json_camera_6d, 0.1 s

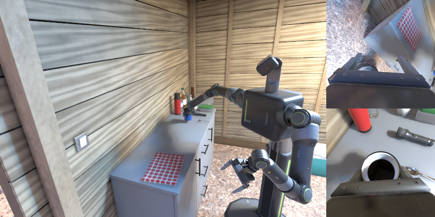R 268 71 1987, 0 47 88, 100 -8 4, 84. L 334 360 930, -44 67 60, -27 -73 62, 110. Camera 830, -6 -94 -34
{"right": {"position": [0.268, 0.071, 1.987], "rotation": [-0.093, -0.879, 0.467, 0.996, -0.082, 0.045], "gripper": 0.084}, "left": {"position": [0.334, 0.360, 0.930], "rotation": [-0.857, -0.115, -0.502, -0.267, -0.734, 0.625], "gripper": 0.110}}

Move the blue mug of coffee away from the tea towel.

{"right": {"position": [0.262, 0.060, 2.013], "rotation": [-0.183, -0.870, 0.458, 0.980, -0.123, 0.159], "gripper": 0.074}, "left": {"position": [0.334, 0.360, 0.930], "rotation": [-0.857, -0.115, -0.502, -0.267, -0.734, 0.625], "gripper": 0.110}}
